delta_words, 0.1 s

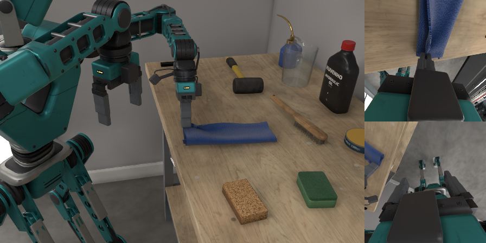R -135 407 703, 0 100 0, -55 0 -84, 94. L 15 563 894, 4 94 -34, 8 -34 -94, 4. Camera 1486, 0 53 85, 100 -1 0

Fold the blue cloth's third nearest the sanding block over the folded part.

R right 0 L left 2 down 8 away 4 ccw 1 tipleft 1 close 2
